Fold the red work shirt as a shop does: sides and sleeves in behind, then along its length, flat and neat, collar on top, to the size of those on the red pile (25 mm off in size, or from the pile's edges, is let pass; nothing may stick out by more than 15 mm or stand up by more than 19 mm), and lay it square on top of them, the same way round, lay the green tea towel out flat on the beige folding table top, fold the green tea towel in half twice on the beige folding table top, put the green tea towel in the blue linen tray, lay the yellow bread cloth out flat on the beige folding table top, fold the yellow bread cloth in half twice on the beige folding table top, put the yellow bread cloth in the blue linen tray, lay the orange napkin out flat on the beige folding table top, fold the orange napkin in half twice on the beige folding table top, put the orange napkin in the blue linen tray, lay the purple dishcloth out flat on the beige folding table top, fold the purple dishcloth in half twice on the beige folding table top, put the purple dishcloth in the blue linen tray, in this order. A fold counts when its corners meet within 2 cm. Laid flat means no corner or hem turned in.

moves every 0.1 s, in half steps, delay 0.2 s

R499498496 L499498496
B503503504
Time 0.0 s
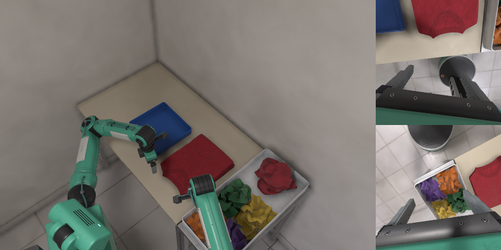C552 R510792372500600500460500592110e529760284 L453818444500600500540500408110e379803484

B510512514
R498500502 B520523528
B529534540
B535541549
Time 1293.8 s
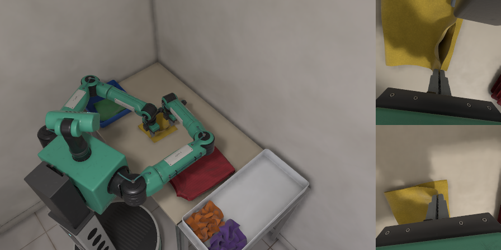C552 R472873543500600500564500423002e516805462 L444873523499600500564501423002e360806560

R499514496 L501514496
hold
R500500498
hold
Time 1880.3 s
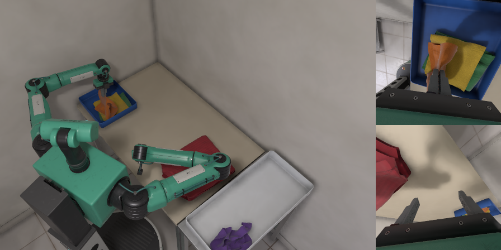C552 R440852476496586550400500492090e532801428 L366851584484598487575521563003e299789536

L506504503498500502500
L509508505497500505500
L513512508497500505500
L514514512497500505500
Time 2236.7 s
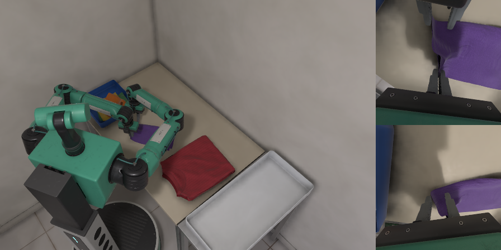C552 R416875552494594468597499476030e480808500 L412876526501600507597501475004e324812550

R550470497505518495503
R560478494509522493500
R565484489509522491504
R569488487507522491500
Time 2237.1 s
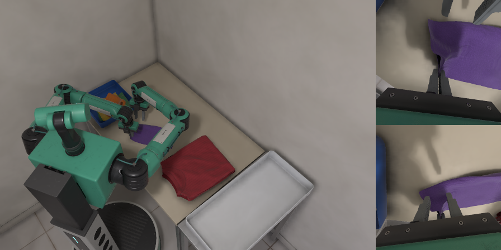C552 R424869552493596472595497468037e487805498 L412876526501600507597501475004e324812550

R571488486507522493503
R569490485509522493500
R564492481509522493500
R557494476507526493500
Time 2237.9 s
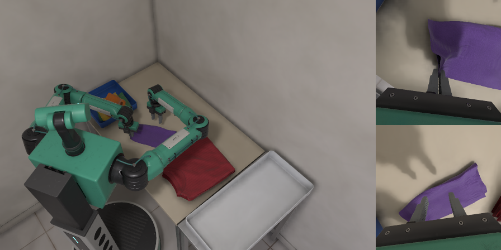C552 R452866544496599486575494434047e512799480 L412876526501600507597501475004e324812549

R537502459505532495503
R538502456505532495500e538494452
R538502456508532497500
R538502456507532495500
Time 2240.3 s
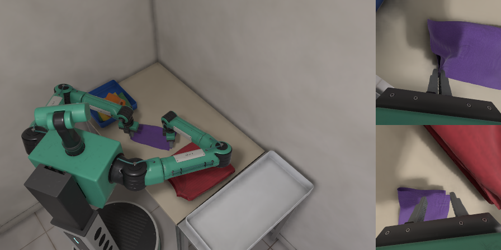C552 R473874511500600500504500400052e535801444 L413876526501600507597501475004e324812549

R492510503502500500506
R489516506
R489522506
R489520506
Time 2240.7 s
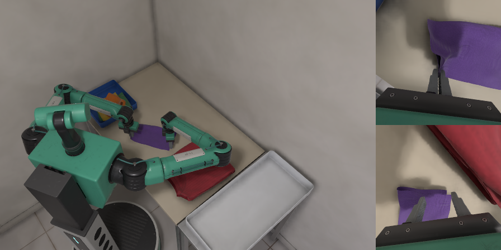C552 R472876512500600501504501400058e534801445 L412876526501600507597501475004e324812549

R490516503
R494508501500500500505
hold
R500498500500500500497
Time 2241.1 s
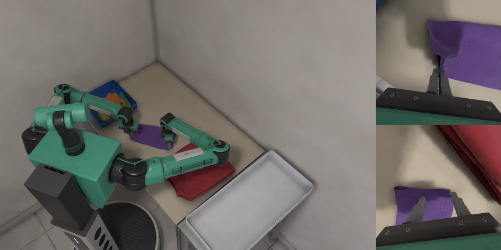C552 R470880513500600500504500400063e533803448 L412876526501600507597501475004e324812549

hold
hold
R498496498
hold
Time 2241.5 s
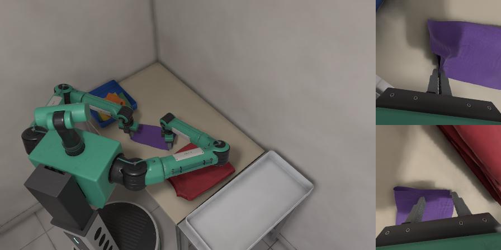C552 R470880513500600500504500400060e533804448 L412876526501600507597501475004e324812549

hold
hold
R500498498500504500500
R500498498500508500500
R502498498500514500500
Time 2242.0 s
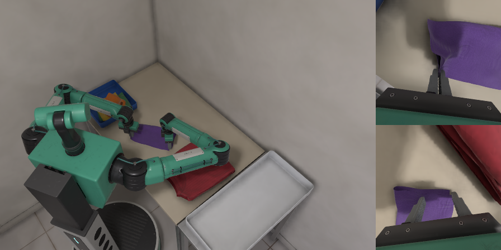C552 R470880513500600500504500400060e533804448 L412876526501600507597501475004e324812549

R504498497500522498500
R506498497500528498500
R506498497500532500500
R506498497500534500500
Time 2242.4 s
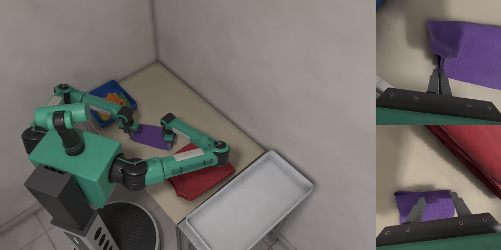C552 R471880513500600500491500400060e533804447 L412876526501600507597501475004e324812549

R506498497500532500500
R506498497500530500500
R506498497500526500500
R504498499500518500500
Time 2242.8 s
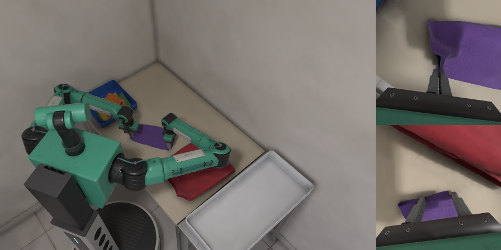C552 R473880513500600500468500405060e534805446 L412876526501600507597501475004e324812549

R502498500500512500500
Re501494504
hold
hold
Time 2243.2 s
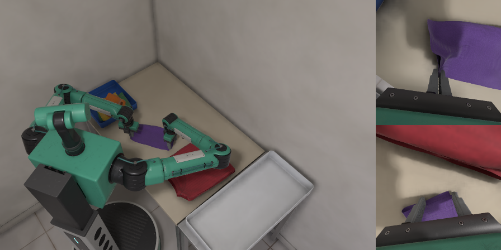C552 R474880513500600500457500410060e534805445 L413876526501600507597501475004e324812549

hold
R495502497
R495506495
R493508493
R493506493
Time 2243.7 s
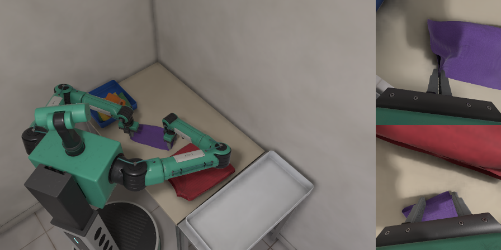C552 R474880513500600500457500410060e534805445 L412876526501600507597501475004e324812549

R494504497
hold
hold
hold
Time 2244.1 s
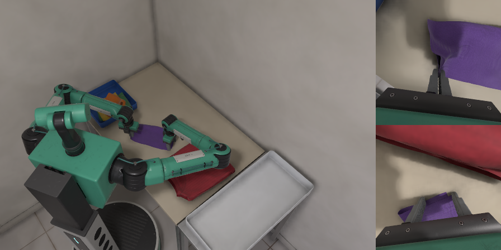C552 R473882512500600500457500410060e534806445 L412876526501600507597501475004e324812549

R500498498
R500502498
R498504498
R498506498
R498504498
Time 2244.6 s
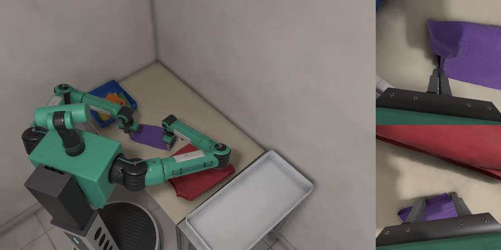C552 R473883512500600500457500410060e534806445 L412876526501600507597501475004e324812549

R498506498
hold
hold
R498504498
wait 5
R498504498500500500497
hold
R497506496500500498497
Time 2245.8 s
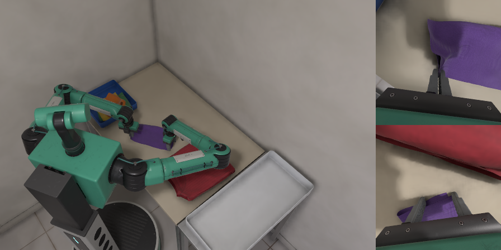C552 R473883512500600500457500410060e534806445 L412876526501600507597501475004e324812549

hold
R497506494
R497504494
R497506494500500500497
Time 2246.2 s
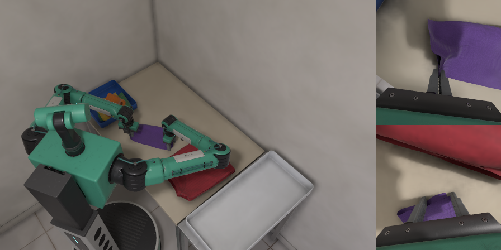C552 R473883512500600500457500410054e534806445 L412876526501600507597501475004e324812549

R497506494
hold
hold
R497504496500500500497
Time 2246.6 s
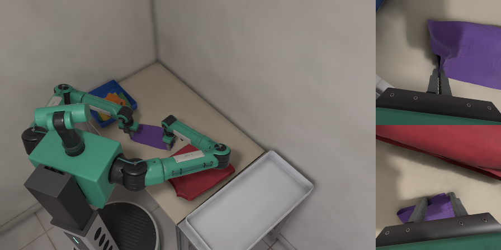C552 R472883511500600500457500410051e534806445 L412876526501600507597501475004e324812549

R497506494
hold
R497506494
R497506494500500498497
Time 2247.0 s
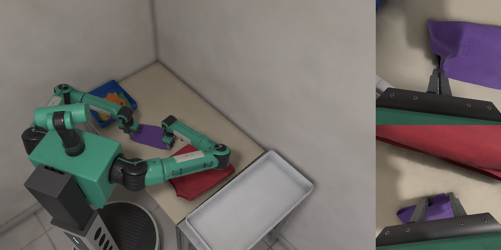C552 R472883511500600500457500410048e534806445 L412876526501600507597501475004e324812549

R497506492
hold
hold
hold
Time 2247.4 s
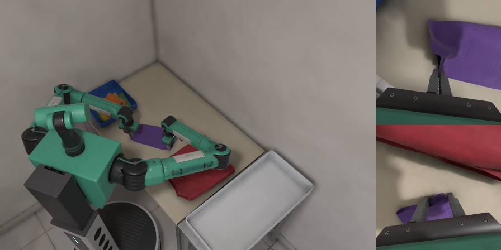C552 R472883511500600500457500410044e534806445 L412876526501600507597501475004e324812549

hold
R499504496500500500504
R499504496492498503500
R499504496481498509496
R497504496479498509500
hold
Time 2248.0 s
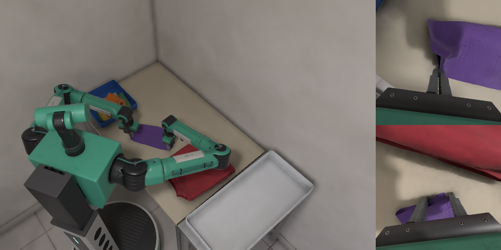C552 R472883510498600497457496410048e534806445 L412876526501600507597501475004e324812549

R497506496
R497504494
hold
R497504496496500501504
R497502496
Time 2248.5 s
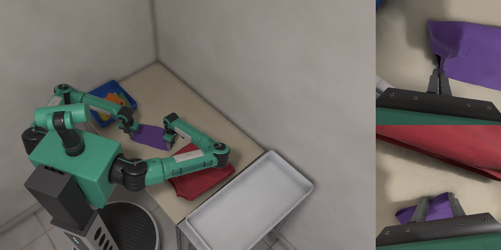C552 R472882510495599490458489410045e533806446 L412876526501600507597501475004e324812549

R497502496498500500500
R497504496498500500497
hold
hold
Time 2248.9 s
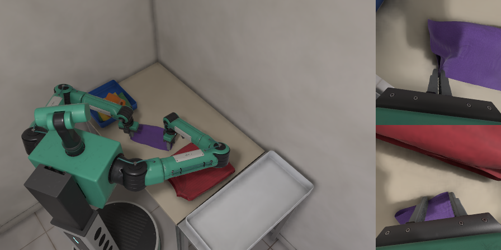C552 R472882510495599490458489410049e533806447 L412876526501600507597501475004e324812549

hold
hold
R497504496506500497500
R497504496515500492500
R497502496517500492500
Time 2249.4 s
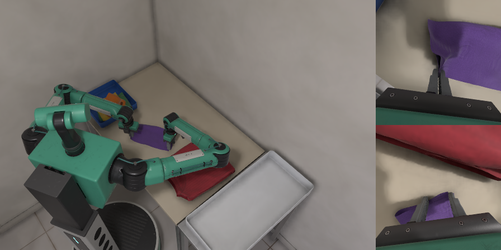C552 R472882510495599490458489410045e533806447 L412876526501600507597501475004e324812549

R497502496509500495500
R500502498
R498502500
R498502498
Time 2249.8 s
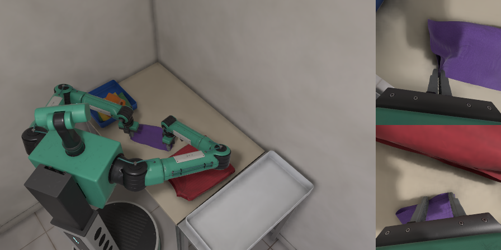C552 R472883510500600499457499410046e534806444 L412876526501600507597501475004e324812549

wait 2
R498504498500500500497
R498504498500500500508
R497504496500500500497
hold
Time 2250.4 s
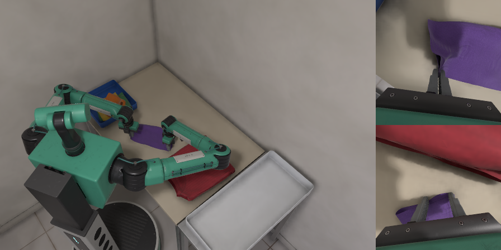C552 R472883510500600499457499410043e534807444 L412876526501600507597501475004e324812549

R497506494
hold
R497506494500500500497
R497506494500500500496
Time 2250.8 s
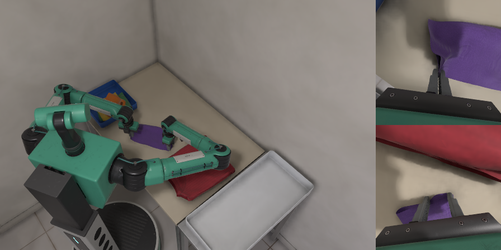C552 R472883510500600499457499410040e534807444 L412876526501600507597501475004e324812549

R497506494
hold
R497506494
hold
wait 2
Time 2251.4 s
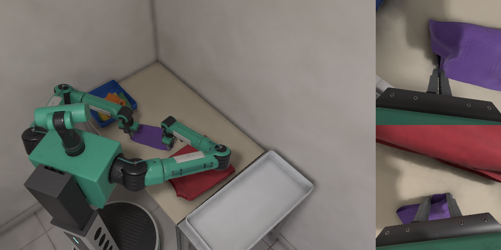C552 R472883509499600500457499410036e534807444 L412876526501600507597501475004e324812549

R499504496492500501500
R499504496483500506500
R497504496481500507500
R499504496486500504500
hold
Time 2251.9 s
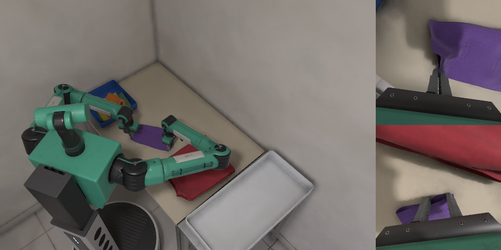C552 R472882509497600493457492410036e533807446 L412876526501600507597501475004e324812549

R499504496
hold
hold
R497502496
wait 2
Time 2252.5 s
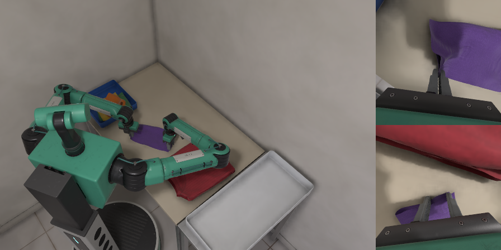C552 R472882509496599490457489410036e533807446 L412876526501600507597501475004e324812549

hold
hold
R499500496
hold
hold
R498500498
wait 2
R498496498
R500492498500500500500
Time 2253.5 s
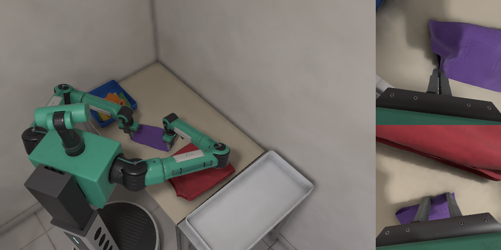C552 R472882509496599489457488410036e533807446 L412876526501600507597501475004e324812549

R500484500
R500476500504500499500
R498470500512500496500
R498470502517498494503
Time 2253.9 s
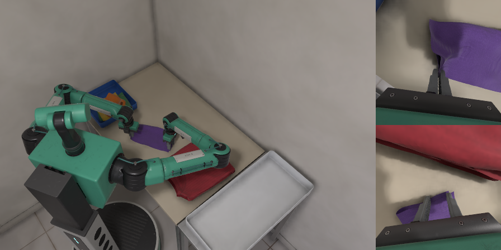C552 R472880509496599489457488410036e533806446 L413876526501600507597501475004e324812549

R499472506515490494500
R497476508508478497504
R498478512504470497500
R496480515502468500503
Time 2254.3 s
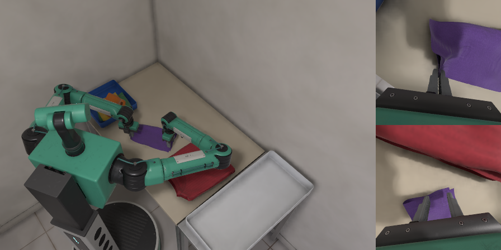C552 R472874510499600499461499408043e535804443 L412876526501600507597501475004e324812549

R496480517500468500500
R496482517500470500503
R496484515500472500500
R498486512500476500500
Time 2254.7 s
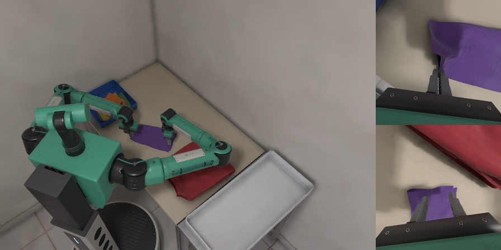C552 R472871514499600500484500401049e534802446 L412876526501600507597501475004e324812549

R497490508500484500500
R497492505500490500500
hold
hold
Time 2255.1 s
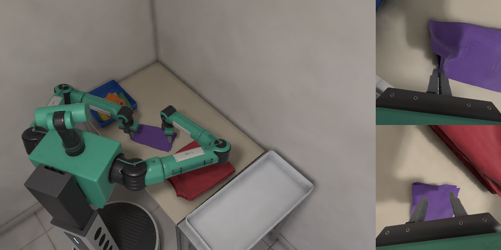C552 R471868516499600500499500400049e533801448 L412876526501600507597501475004e324812549

hold
R496498503500496500500
R491496507498492500505e494494517
R484492514498486500500
R477490523496480501503
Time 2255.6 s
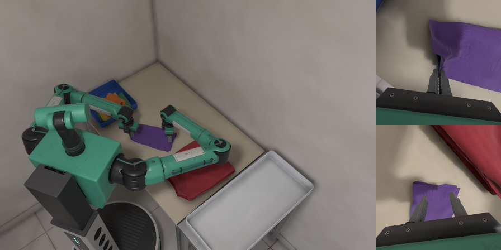C552 R471868517499600499502499400049e533800449 L413876526501600507597501475004e324812549

R470490528494474503500
R468488535494470503500
R466486535494468503500
R465486537494468503500
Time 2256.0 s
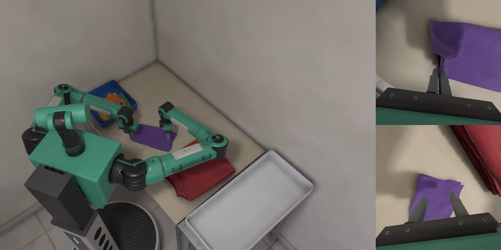C552 R467867521498600496515497401052e530800455 L412876526501600507597501475004e324812550

R463486537495468505500
R464486535495468505503
R464488533492468503500
R462490531492468503500
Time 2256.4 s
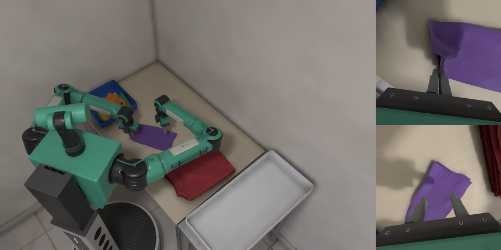C552 R460864529497600491537493407052e524799466 L412876526501600507597501475004e324812550

R459494528495468505500
R459496526495468507500
R457500522495468509500
R452500521495468509500
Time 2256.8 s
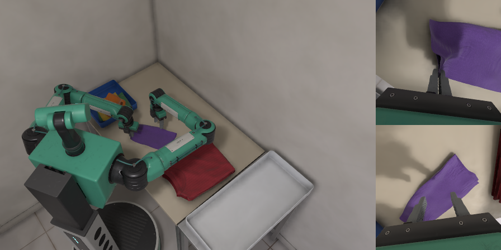C552 R453862536497599485558490419055e517799475 L412876526501600507597501475004e324812549

R450502519493468509500
R452502521493470509500
R452504521495470509500
R452502519495468507500
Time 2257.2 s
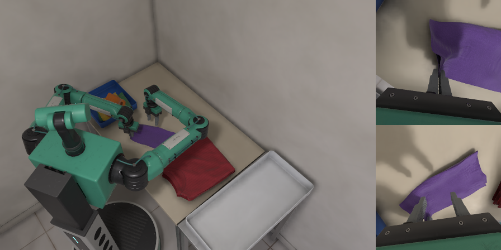C552 R443863541495598480576491436055e508801483 L412876526501600507597501475004e324812550

R450506517495468507500
R448510517495470509500
R444516516495476509500
R441520512497480506500
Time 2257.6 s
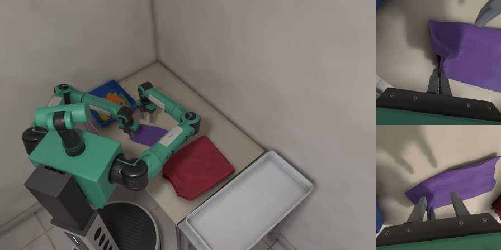C552 R432864546494596473590493458055e496803493 L412876526501600507597501475004e324812550

R437528511497484505500
R435530509499488504500
R440530506499492504500
R450526503498492502500
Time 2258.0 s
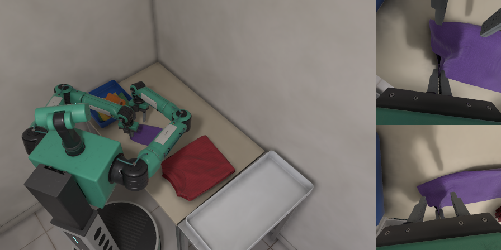C552 R421869549494595469595496470055e487806497 L412876526501600507597501475004e324812550

R464518501
R478510499500498502500
R492504497
R497500496
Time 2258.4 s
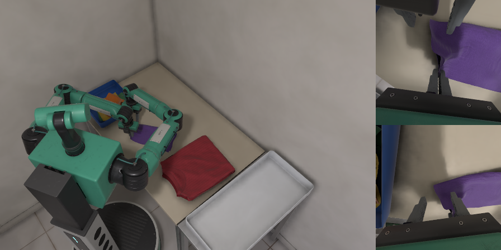C552 R409875550494594468597498476055e477810501 L412876526501600507597501475004e324812550

hold
hold
hold
hold
R502500498
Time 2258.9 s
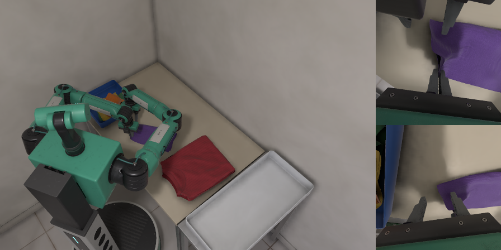C552 R409875550493594468597499476055e476810501 L412876526501600507597501475004e324812550

R504500497
hold
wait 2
R500502498500498498503
R498510498
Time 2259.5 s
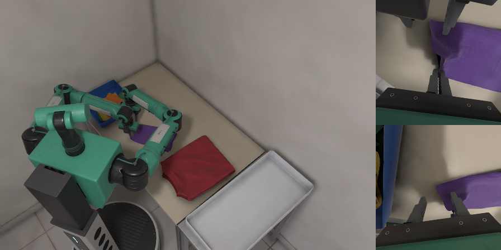C552 R409875550493594468597499476055e477810501 L412876526501600507597501475004e324812550

R498518498499500496495
R498522498499500496494
R498518498499500496500
R500514498
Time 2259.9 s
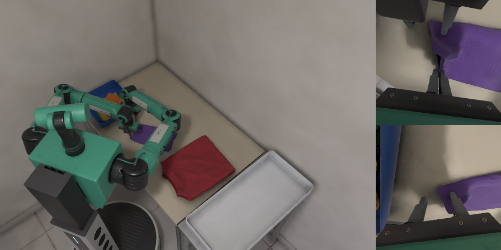C552 R409879550496594467597496476052e475812502 L412876526501600507597501475004e324812550

R500506498
hold
hold
hold
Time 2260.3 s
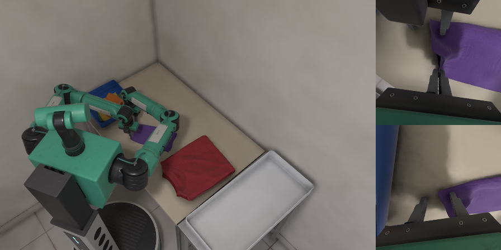C552 R408881550497594467597495476052e474813502 L412876526501600507597501475004e324812550

R502500498
R501504496
R499508494
R499508494
R499506494
R499508494
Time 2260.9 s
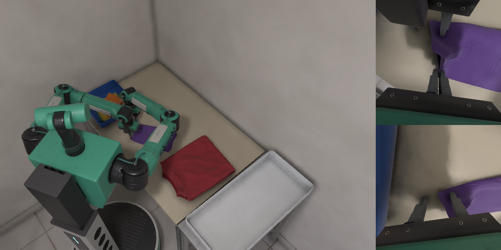C552 R408882550497594467597495476052e474813501 L412876526501600507597501475004e324812550

hold
hold
hold
hold
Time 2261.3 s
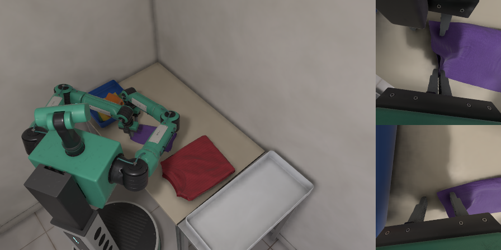C552 R408882550496595468597496476052e474813501 L412876526501600507597501475004e324812550

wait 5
R499506494
R501506494500500500495
R503506494
R505506493498500498491
R509506493
R509506493498500498495
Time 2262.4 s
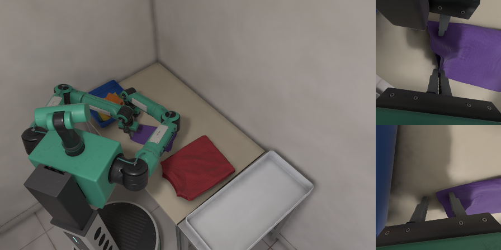C552 R408882550495595468597497476042e475813501 L412876526501600507597501475004e324812549

R511506492
R511506492500500498495
R511508492
R509506493500498498495
